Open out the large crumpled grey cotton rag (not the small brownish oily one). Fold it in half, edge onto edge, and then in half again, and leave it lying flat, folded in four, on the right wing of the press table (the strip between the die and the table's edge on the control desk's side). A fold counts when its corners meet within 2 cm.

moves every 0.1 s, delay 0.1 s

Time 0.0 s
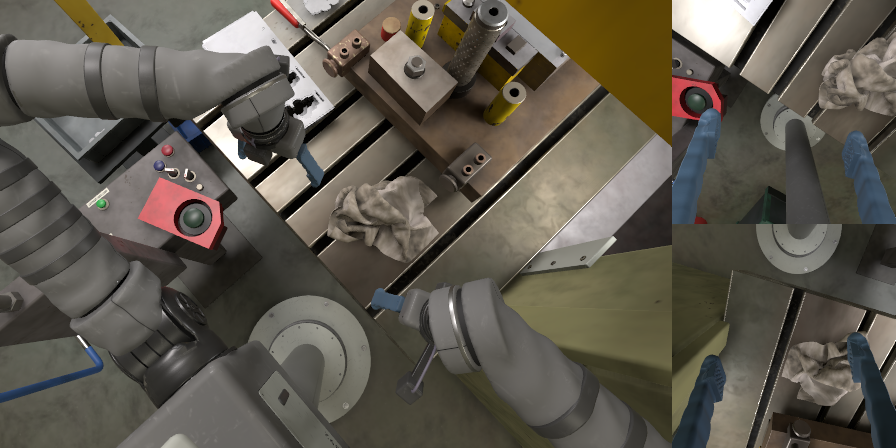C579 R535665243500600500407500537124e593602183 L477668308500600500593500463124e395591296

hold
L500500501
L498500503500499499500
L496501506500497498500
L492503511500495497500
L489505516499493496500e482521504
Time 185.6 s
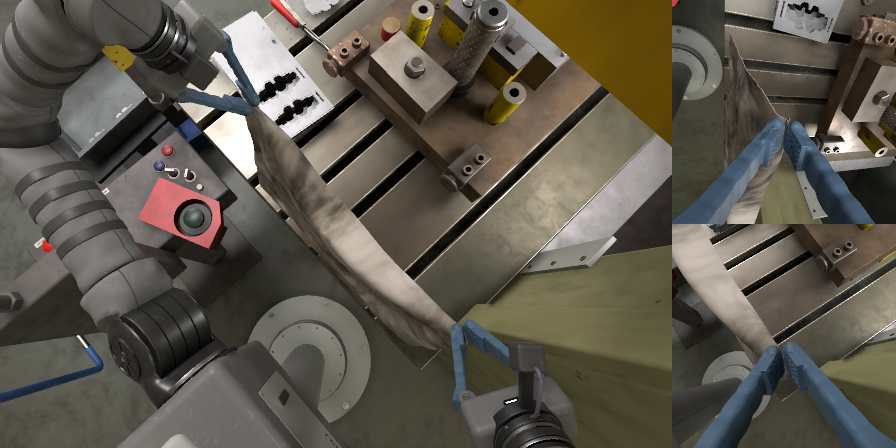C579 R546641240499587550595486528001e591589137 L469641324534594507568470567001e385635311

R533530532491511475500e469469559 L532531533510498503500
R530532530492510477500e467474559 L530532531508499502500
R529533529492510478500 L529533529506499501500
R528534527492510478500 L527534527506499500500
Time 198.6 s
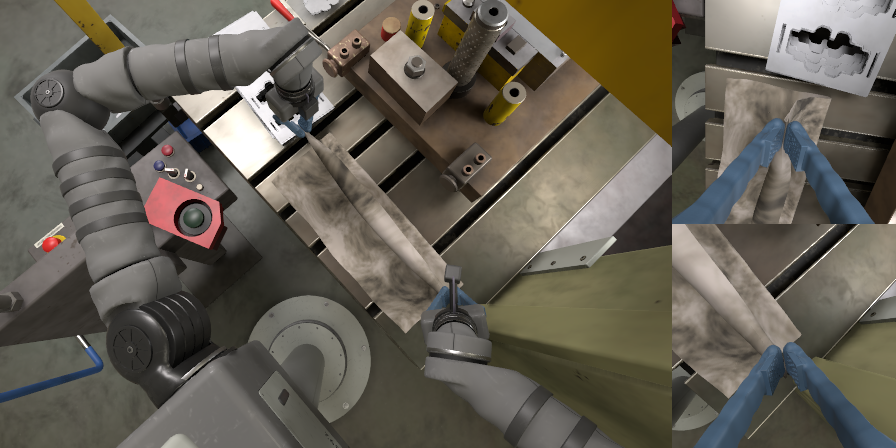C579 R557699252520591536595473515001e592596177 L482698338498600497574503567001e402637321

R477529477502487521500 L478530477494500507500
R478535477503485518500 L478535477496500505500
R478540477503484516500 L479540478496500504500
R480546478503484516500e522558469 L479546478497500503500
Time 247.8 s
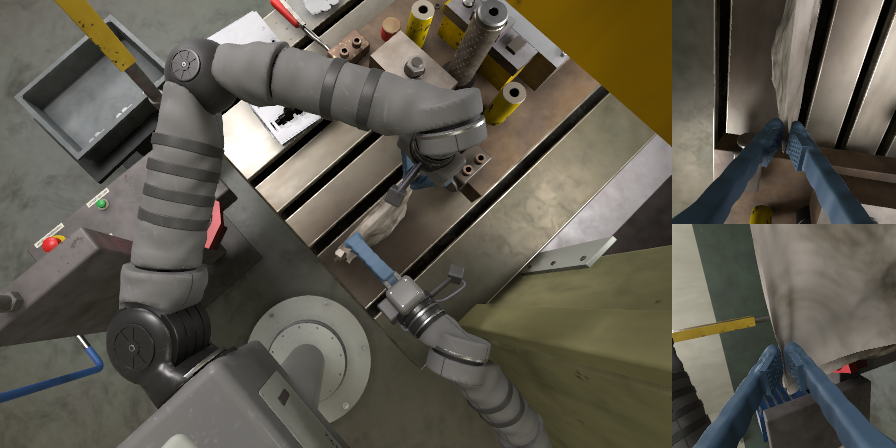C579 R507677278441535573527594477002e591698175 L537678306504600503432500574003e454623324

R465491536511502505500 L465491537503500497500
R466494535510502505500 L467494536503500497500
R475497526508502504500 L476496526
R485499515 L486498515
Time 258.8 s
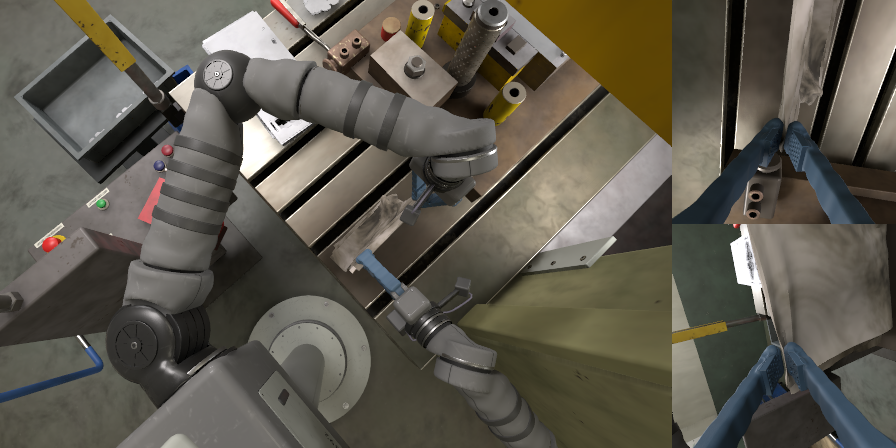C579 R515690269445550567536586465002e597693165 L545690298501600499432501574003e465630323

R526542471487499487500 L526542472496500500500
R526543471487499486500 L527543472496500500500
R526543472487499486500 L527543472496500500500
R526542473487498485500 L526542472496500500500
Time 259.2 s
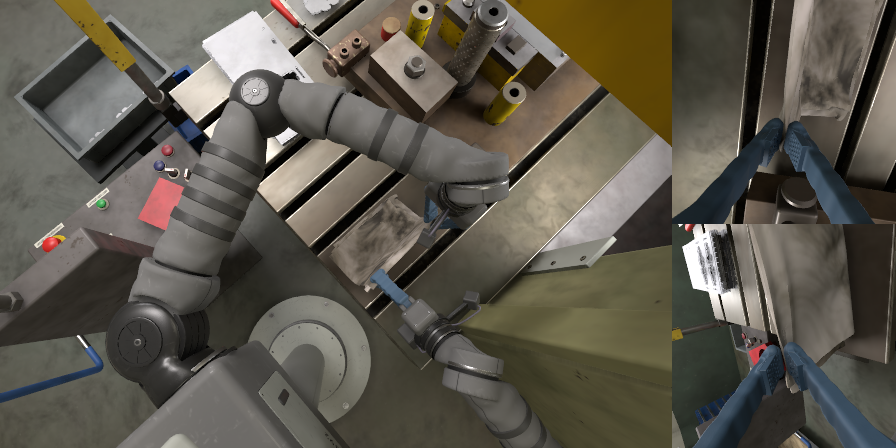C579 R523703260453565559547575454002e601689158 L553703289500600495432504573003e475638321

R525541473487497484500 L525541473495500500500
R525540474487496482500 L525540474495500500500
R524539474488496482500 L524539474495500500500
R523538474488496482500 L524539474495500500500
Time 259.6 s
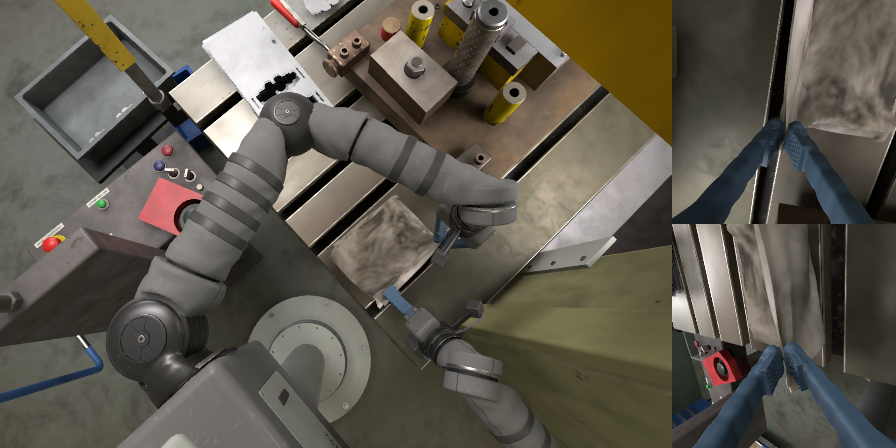C579 R531716252463580548560560447002e603685155 L561716280499600490432507573003e484647317

R523537474488497482500e502494505 L523538475495500500500
R523536475487497482500 L523538475495500500500
R521534477488497483500 L522535477495500500500
R516525483491497487500 L516526483
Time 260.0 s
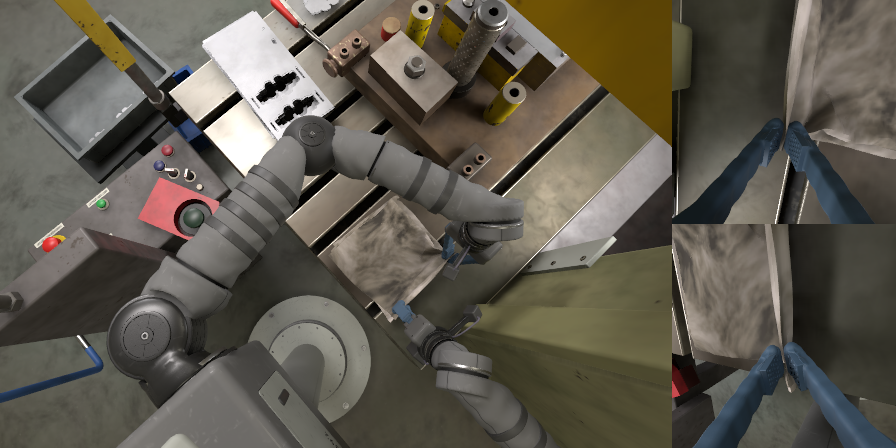C579 R538728244478590536571540443002e604682155 L568728272498599485432510573003e492656311

hold
hold
hold
hold
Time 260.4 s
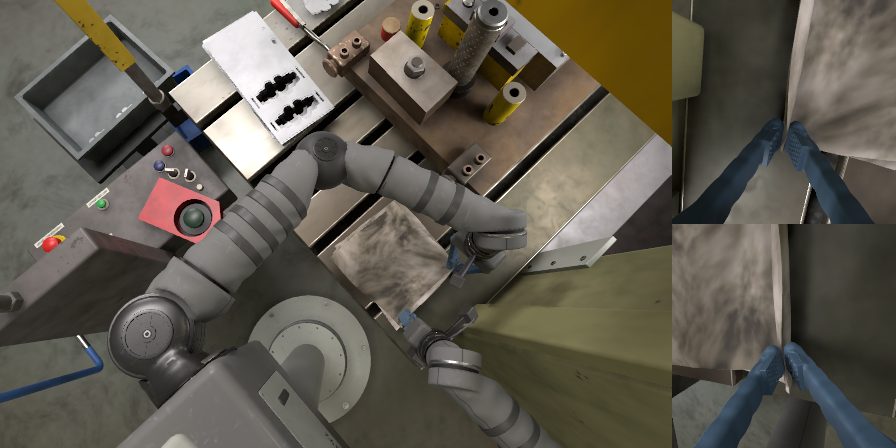C579 R542734239487595529577528442002e604682157 L572734268498598482432512572003e495660307

hold
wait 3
R500500500500500500506 L500500500500500500505
hold
R500500500500500500510 L501500500500500500509
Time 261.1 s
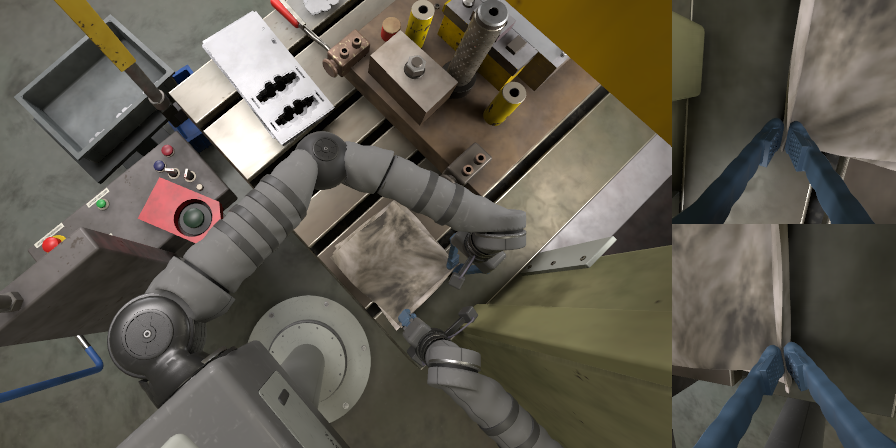C579 R542734239488595529577527442002e604681158 L572734268498598482432512572004e495661308

hold
R500500500500500500510 L500500500500500500510
R500498500 L500498499
R499494499500500500506 L501494499500500500506
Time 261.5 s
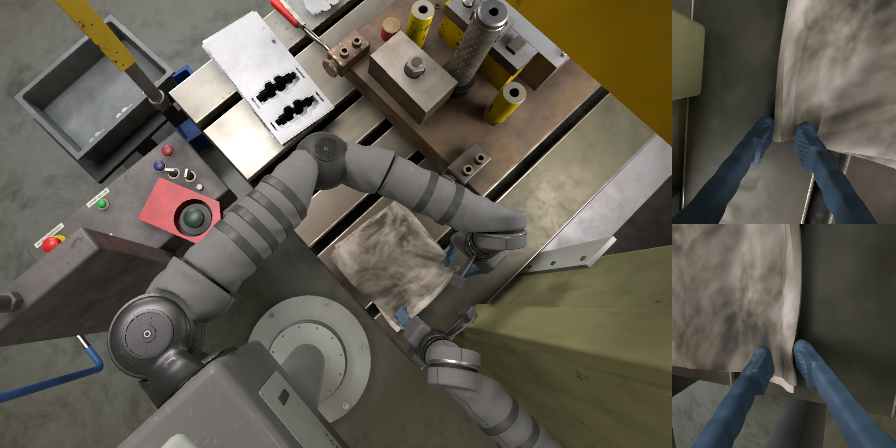C579 R542734239488595529577528442022e604681158 L572734268498598482432512572022e495661307

R499488499501498500500 L502488498
R499482499502495500500 L501481498
R496473501508489501500 L496471501504500499500
R493465503514483504500 L490463506509500497509
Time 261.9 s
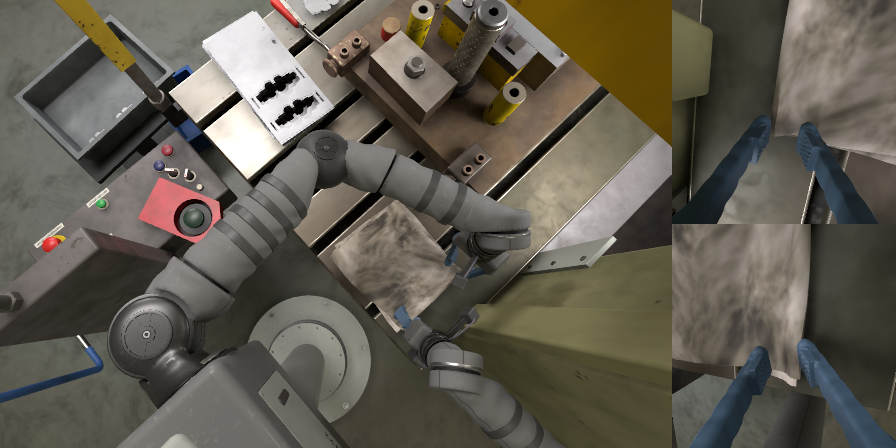C579 R542730239487595529578528445028e605680158 L573731267498598482432512572028e496659307

R490465505518481505500 L481461512512500497500
R490469507518482505500 L472465518511500497506
R489476509517484503500 L462472524510500498500
R489480510517485503500 L453477530508500499507
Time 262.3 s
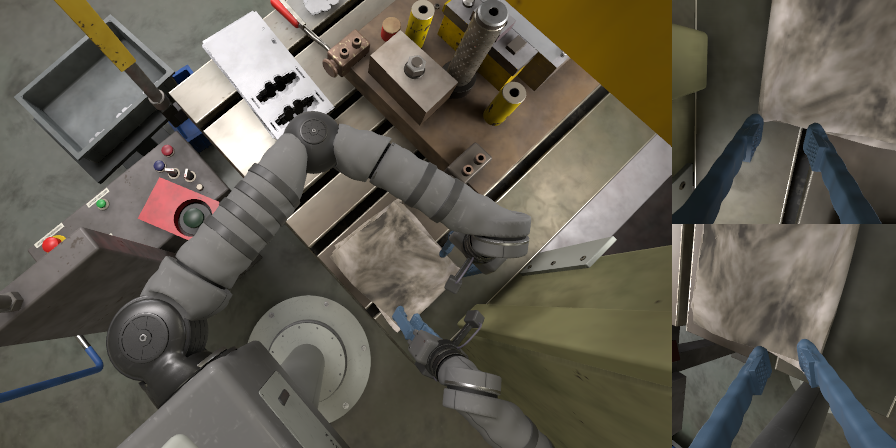C579 R539720241476588542585539466028e606679150 L567719271502600493432507573043e492650311

R490485509517485503500 L447482534508500499500
R492489507516486503500 L443487536507500499510
R495493505512489502500e493514479 L441493538506500499500
R497496503508494501500 L439498538505500498510
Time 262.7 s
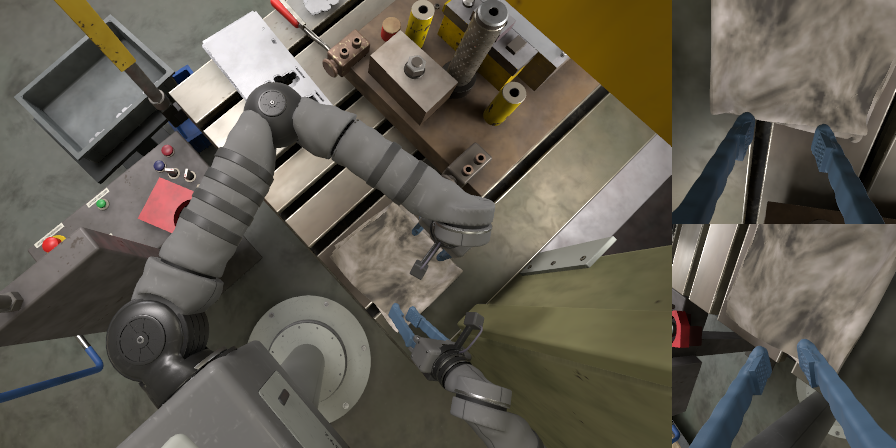C579 R536715243466579551588546487028e604682143 L551714282504600502432502574060e478643320

L437503539504500498500
L436507538504500498500
L449508529
hold
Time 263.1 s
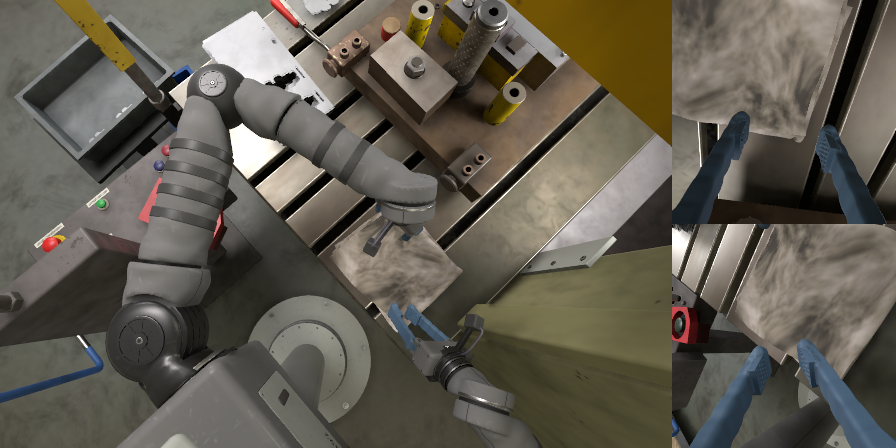C579 R536714244464576554588547493028e603685140 L532714294508600506432500574070e456642327

L487503507
L496501503
R500500500 L498500501500500500500
hold
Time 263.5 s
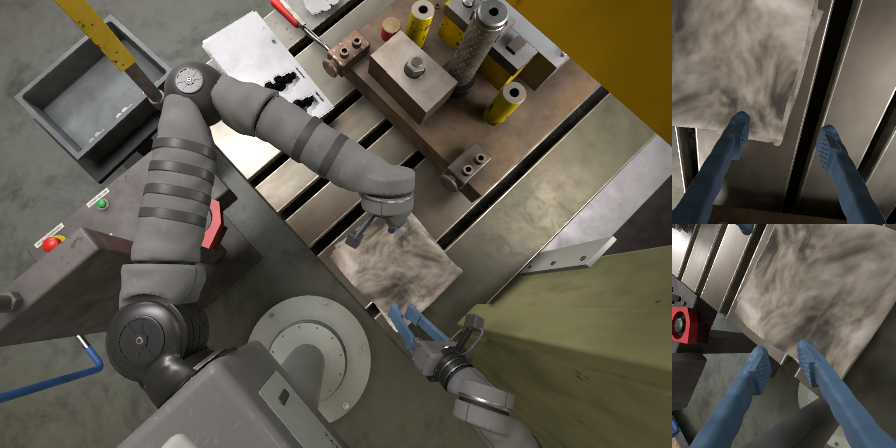C579 R536714244464576554588547493028e603685140 L527715297508599507432500574070e447643328

L500500500
R499500501500500501496 L500500501500499500488
R488502516504501505500 L501502508495495498500
R473505534510503511493 L502504517490489495476
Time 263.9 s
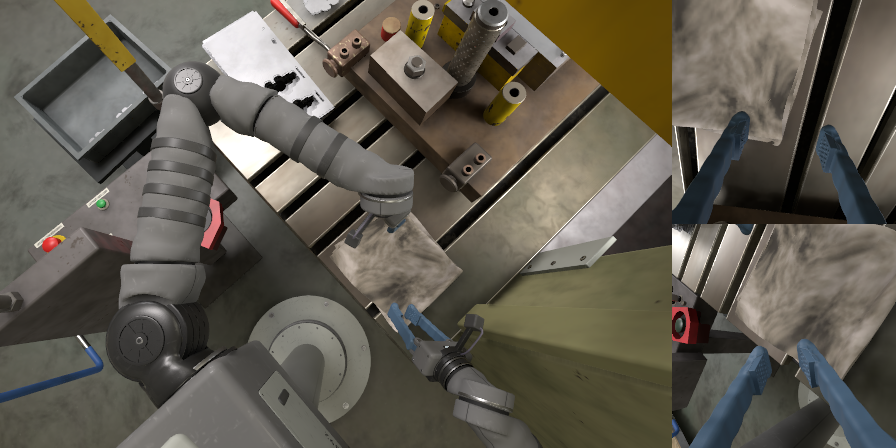C579 R535714244464576554588547493028e603685140 L526715297508599507432500573070e446643328

R461508549515505516500 L503506523484484492500
R456510555518506518497 L504507525482481491464
R458510553519507519500 L504508521480480490500
R460510549519508519496e447563505 L505509517481480490460
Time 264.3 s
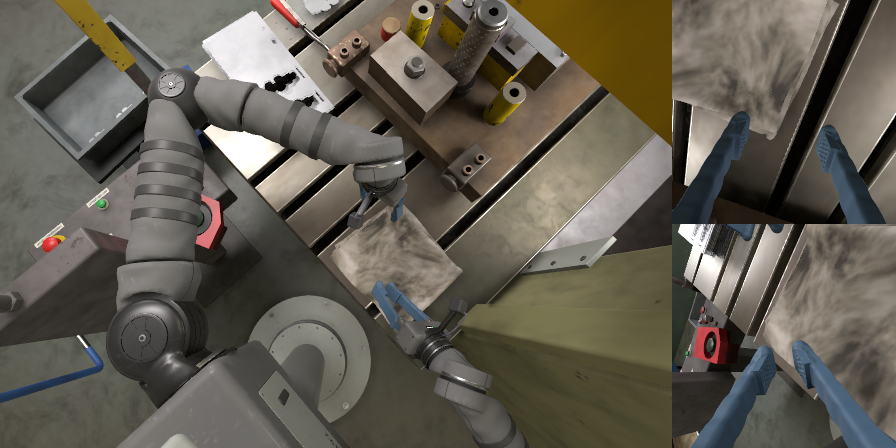C579 R524717258456561566579561497018e597697145 L527717303515599493422516560070e438648329

R464511542508510517500e451553517 L506510511482480493460
R467513536493512513496e459538538 L506511505483481496460
R470515532480513510500e469521558 L508513501484482498485
R472517528472513508500e477508569 L508515498485482500480
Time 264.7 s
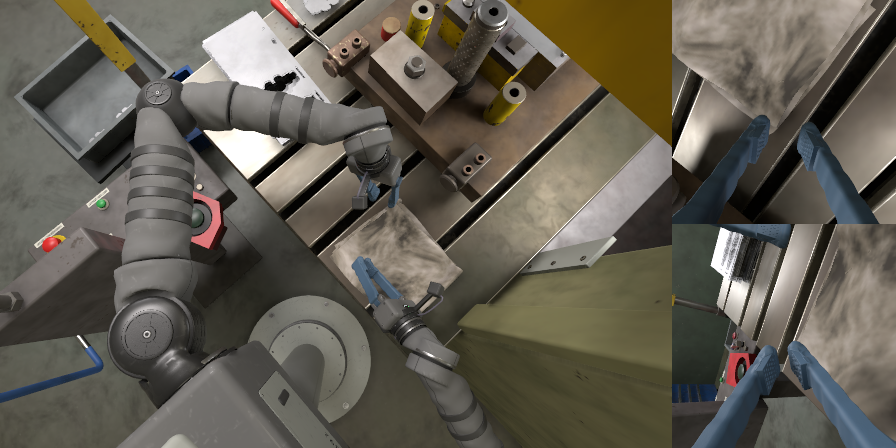C579 R513721271453549574567574493010e582714151 L529720307525594478413531538030e430654328

R475517524470513507500 L509516496486482500500
R479516520469513506496 L509516494486483500482
R483515516470513504500 L508516495489487500500
R487515514472514502495 L507514495493492500495
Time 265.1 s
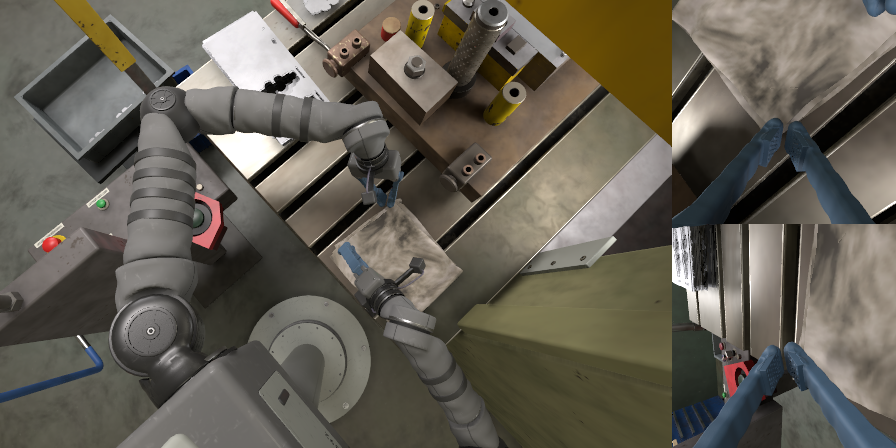C579 R506726279457567561558572461003e576715172 L532725305529590469408535516004e430659327

R491514512474514500500 L506513496
R494513510475513499500 L505513497
R496510507481510499500 L503509498
L502506499
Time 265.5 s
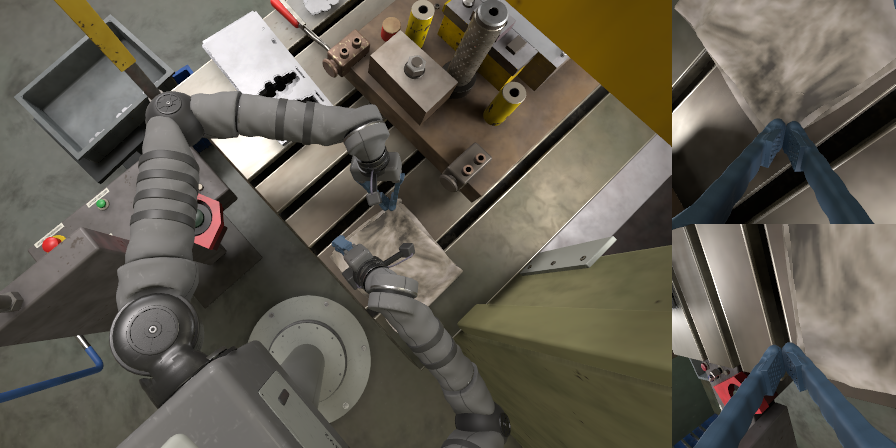C579 R503730283464581546549558435000e573709189 L534729304531589466407536510000e431662327

hold
hold
hold
hold
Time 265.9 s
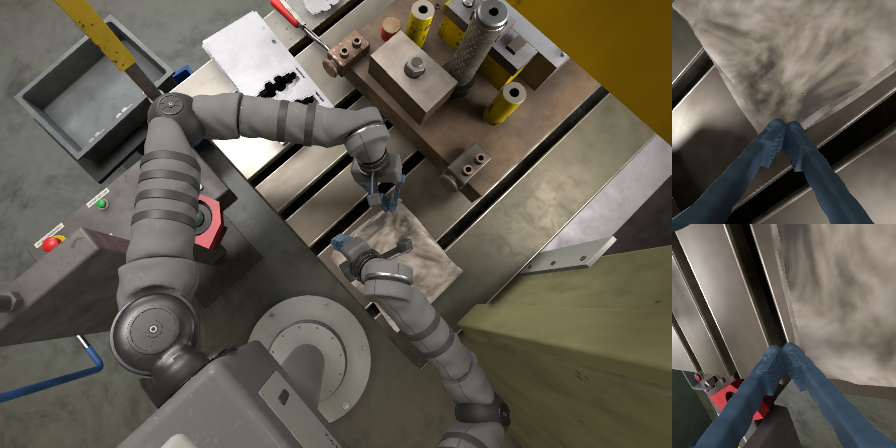C579 R502731283466585541547553430000e573705194 L534730304531589467407536510000e431663327

R498501502 L500501497503504497500
R497502503 L501502494506508495500
R495504504 L501504492509511493500
R495505504 L501505493510512492500
R496506504 L501506494511513491500
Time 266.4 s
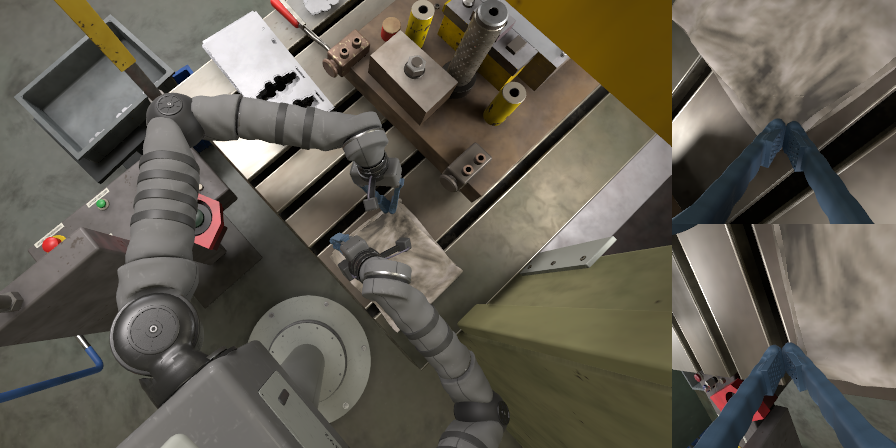C579 R502732284466585541547553430000e572706195 L534731303532589469409539517000e430663327

R497506503 L501506496510512491500
R499507502 L501506497508509494500
R499508500 L501507498
R500509500e495507496 L501508499
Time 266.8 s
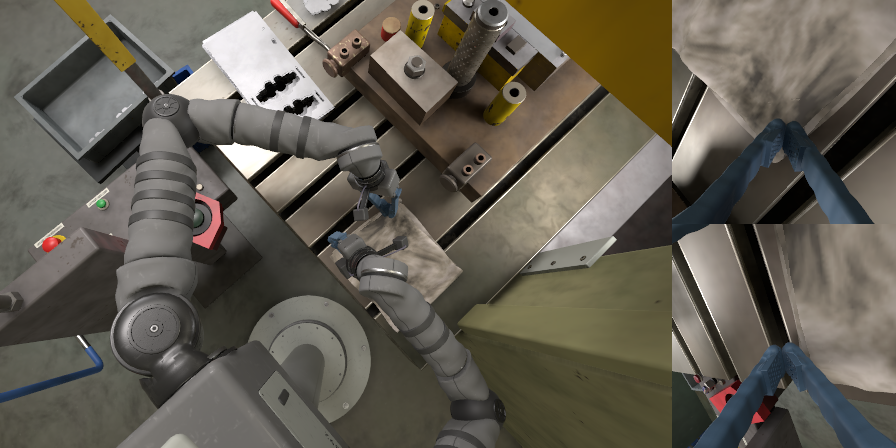C579 R500734285466585541547553430000e571706196 L535733301537589474416544533000e428664326

R500509500 L501509499
R500507500 L500507500
hold
hold
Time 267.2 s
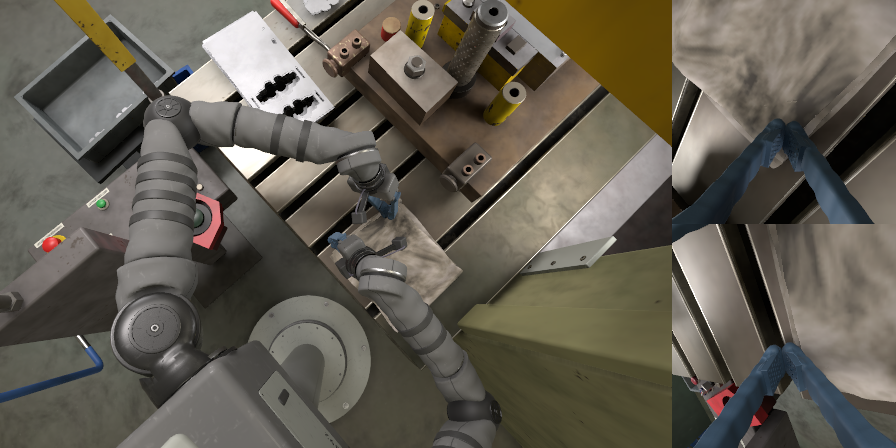C579 R500736285466585541547553430000e569708194 L535735301537590475417544535000e429665326

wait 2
R500503500 L501501501
L502501501
R500504500 L503501502
L503501502
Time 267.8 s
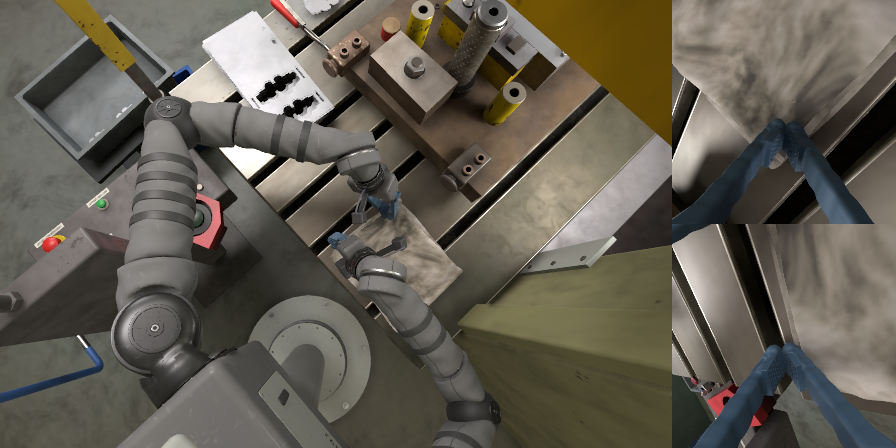C579 R500736285466584542547553430000e569708194 L535736301537590475417544535000e429665326

L504501503
L505501503
L506500503
L505500503
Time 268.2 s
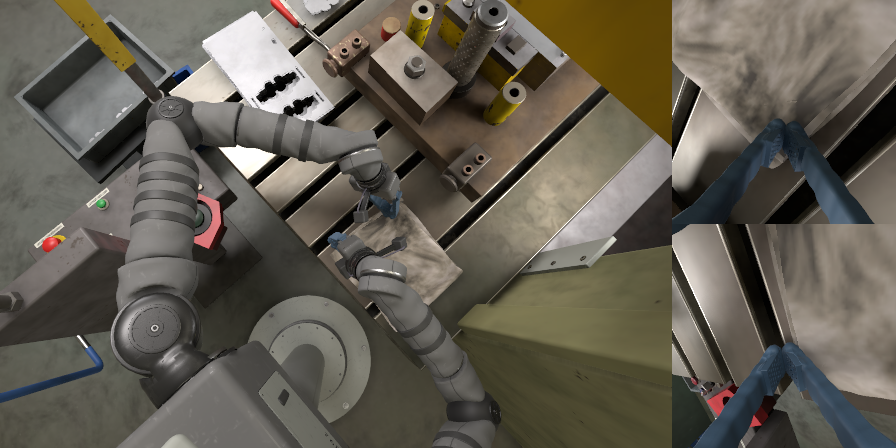C579 R500736285466584542547553430000e569708194 L536736302537590475417544535000e430665326

hold
hold
hold
hold
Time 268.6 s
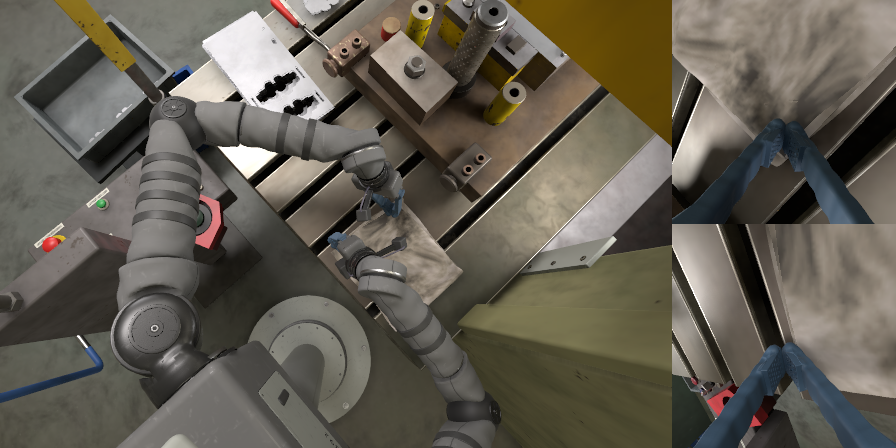C579 R500736285466584542547553430000e569708194 L537736302537590475417544535000e431665326

L501501501
L502501502
L503501502
L504500503
L504500503
L504500503
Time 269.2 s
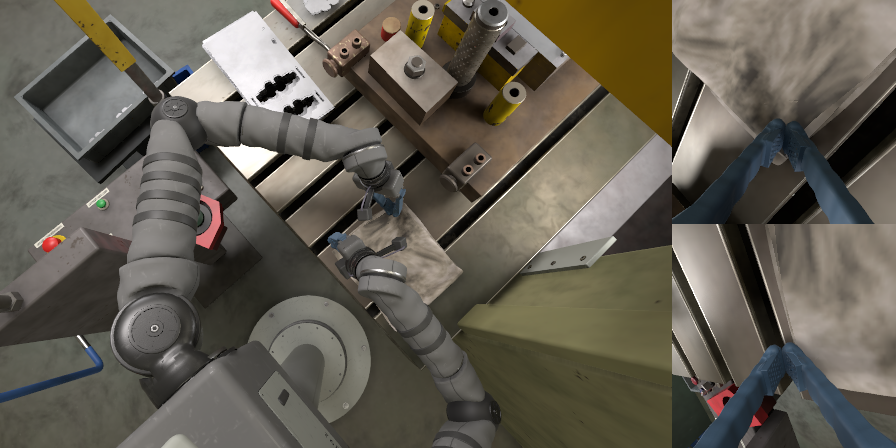C579 R500736285466584542547553430000e569708194 L538736303537590475417544535000e431666326

hold
L502500502
hold
hold
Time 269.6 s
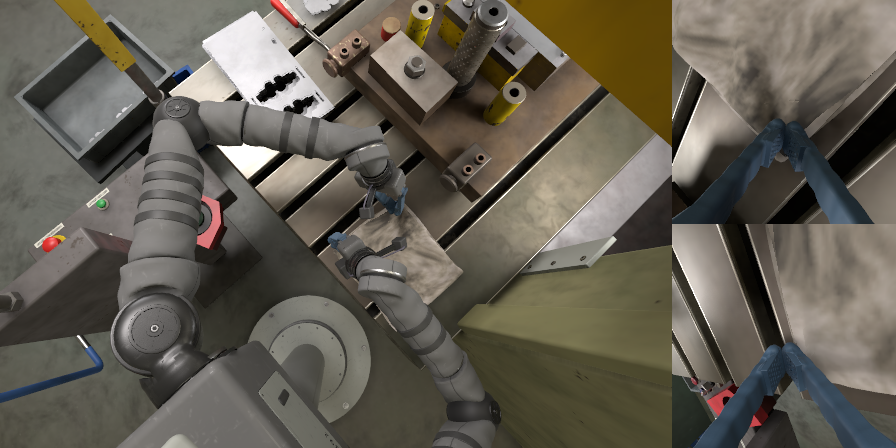C579 R500736285466584542547553430000e569708194 L539736303537590475417544535000e432666326

hold
hold
L500496500
L499491501499499500514
R500498500 L494483503495495503500
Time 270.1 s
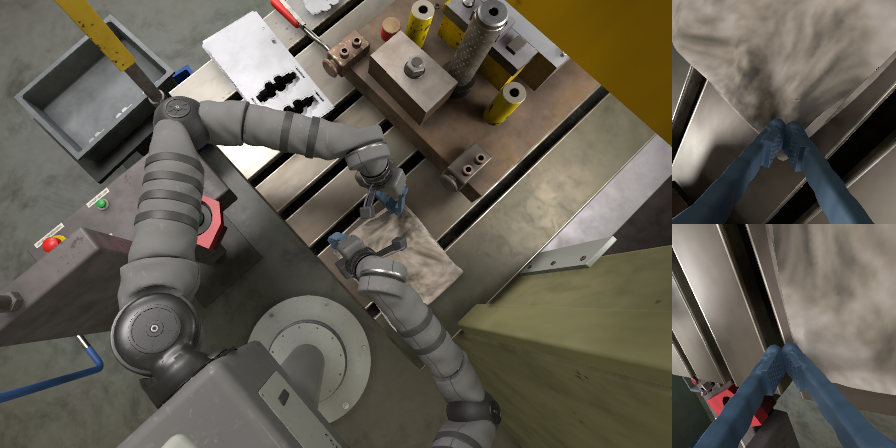C579 R500736285466584542547553430000e569708194 L539735304537590475417544535000e432666326

R500490500500500500540 L489477506491490507540
R504475499502498500540 L484473508488486511540
R507463497504497501540 L482473509488486512540
R509466496503497501540 L486479506491489509534
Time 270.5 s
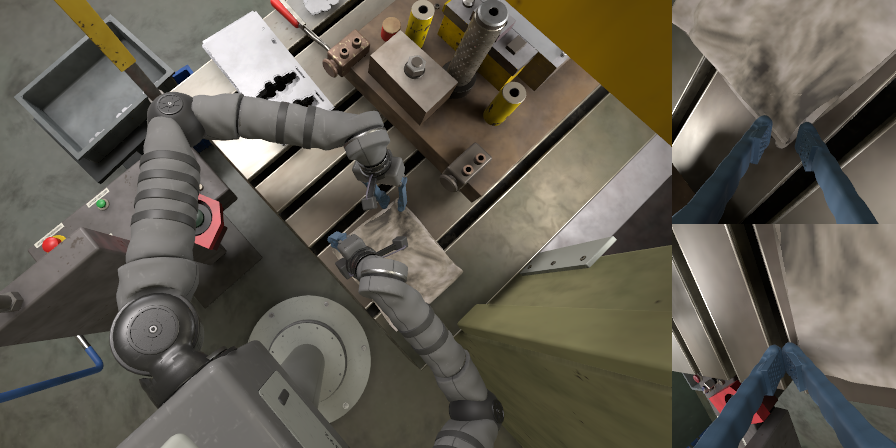C579 R501732285466584542548554431000e570707195 L536728305533590471411540523039e431663327

R506477496502498501540 L492487504
R503489498500499500540
R501495499500500500532 L499497501
R501498500500500500500
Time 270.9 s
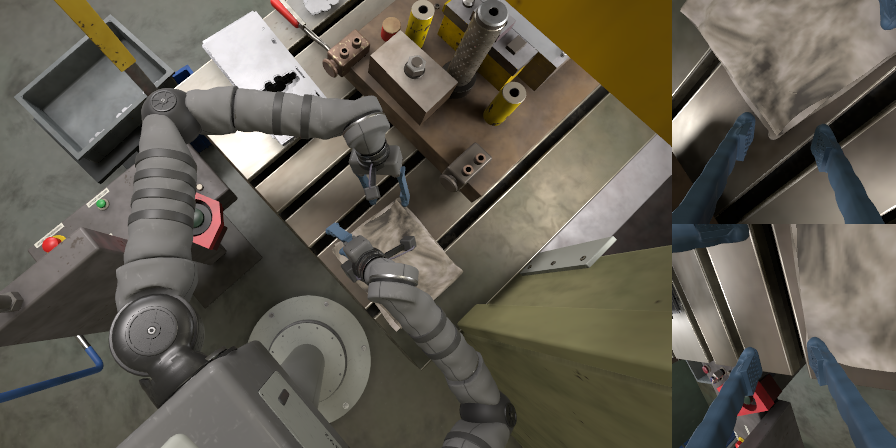C579 R503725284465583543549556433053e574703195 L533724307530590468408536514060e430660327

hold
hold
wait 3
R498505495507504494471e493513491 L499505496501502499477
R495509491515507488460 L499510493502503498460
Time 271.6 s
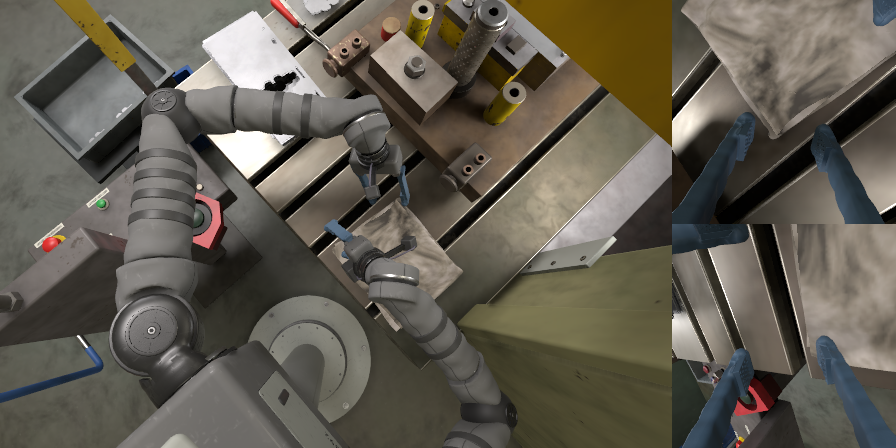C579 R503725284465583544549556433066e575703195 L533724307530590468408536514060e430660327

R494512489521511483460 L498513490503504497460
R495511491523512482460 L499513490504504496460
R497511495519510485462 L499513491503504497481
R498511497514506489474 L499511491502502498480
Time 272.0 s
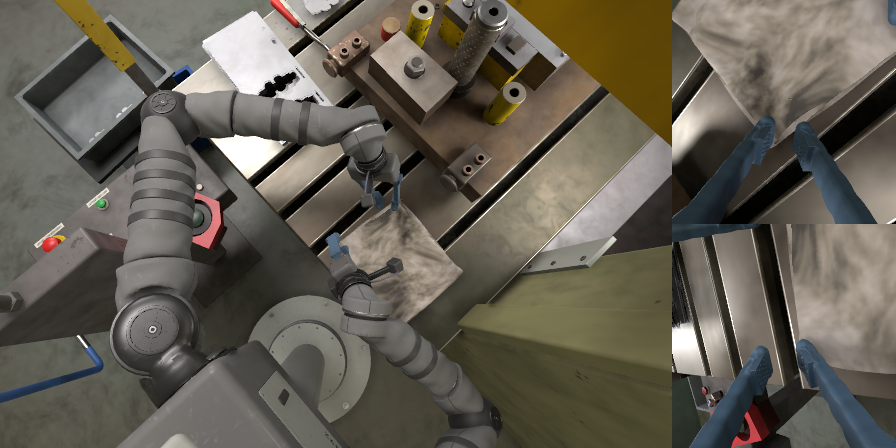C579 R502729281484577562552560439026e570710190 L532727304532590470409538519020e429662327

R500512499509504493500 L499510492
R500513500506502495500 L500508494
R500512500 L500505496
R500511500
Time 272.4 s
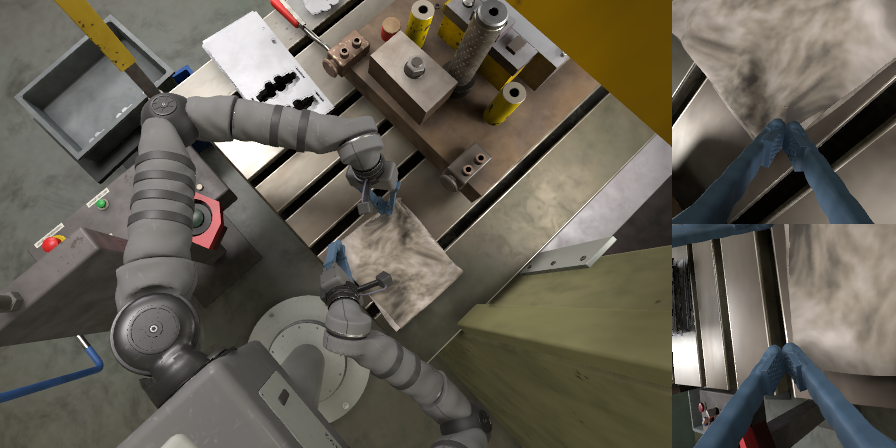C579 R501732281493571571554562443000e567715186 L532730302532590470410539520000e428663327

R500508500
R500507500
hold
R501502501
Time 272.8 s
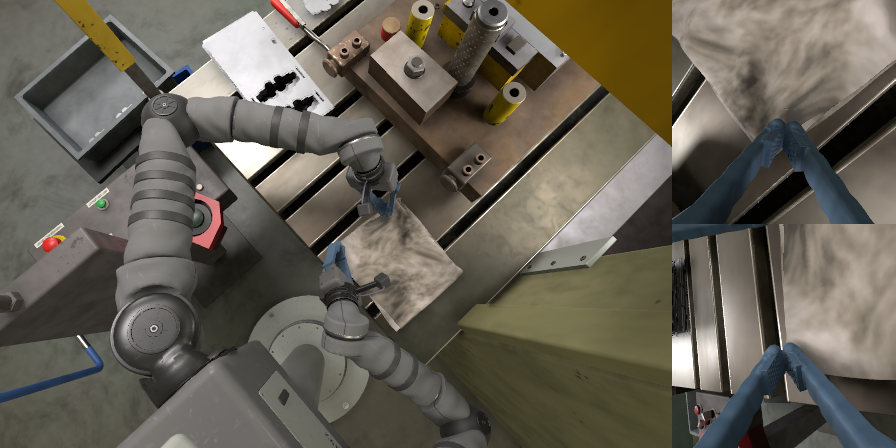C579 R501735281494570571555562444000e567716185 L532731302532590470410539520000e428663327

R502502502
R504502503
R505502504
R505502504498500501500
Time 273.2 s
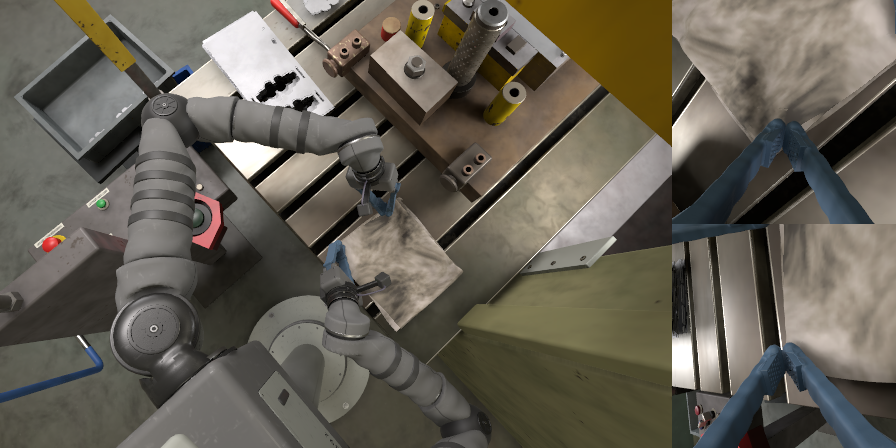C579 R502735281494570571555562444000e567716185 L532731302532590470410539520000e428663327

R505504504492497507500
R504505504484493515500
R504507504478490522500e523477510
R503507504475489525500e522476511
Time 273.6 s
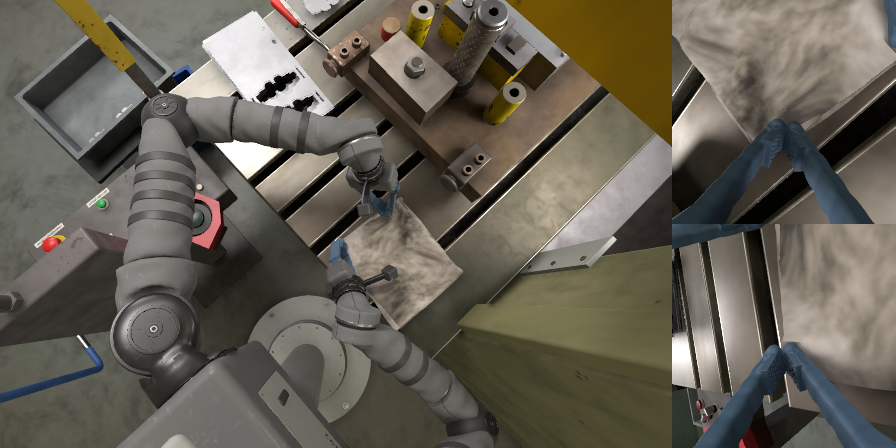C579 R503735282485575564552562441000e570714186 L532731301532590470410539520000e428663326

R502505503481492519500
R502504502488495512500
hold
R501504500498499502500
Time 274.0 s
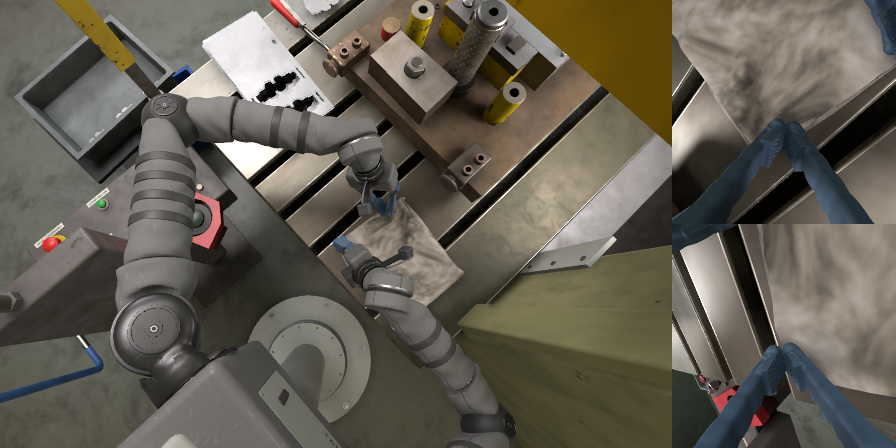C579 R503736283465581548545559433000e575707189 L532731301532590470410539520000e428663326

hold
hold
hold
L508496509503487504500
L516491519505473507500
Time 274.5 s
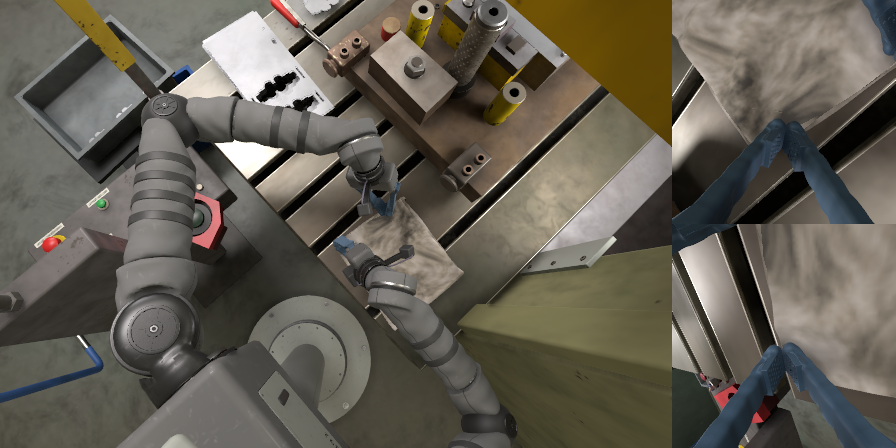C579 R503736283464581547545559433000e576707189 L532731302532590470410539520000e428663326

L522490525507461510500
L523492526508456511500
L522498522508455509500
L522503518508456507500
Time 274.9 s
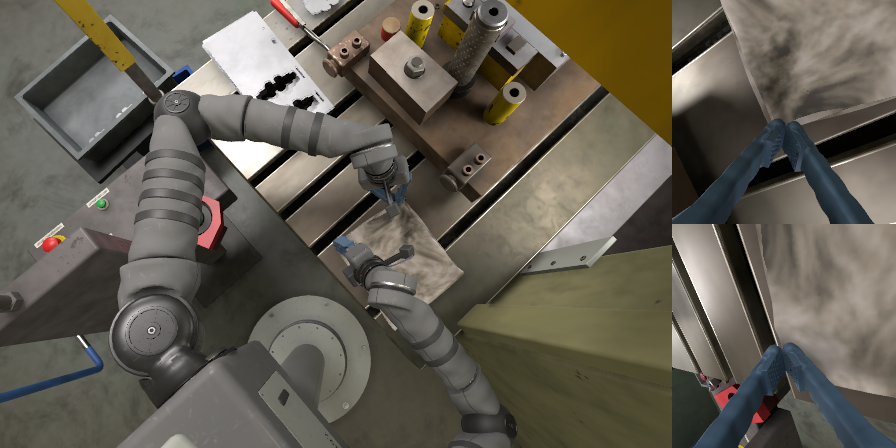C579 R503736283464581547545559433000e576707189 L538728308531595489405529486000e434662327

L522511512509456504500
L522516507508458503500
L517514502506469502500
L510509501504482501500
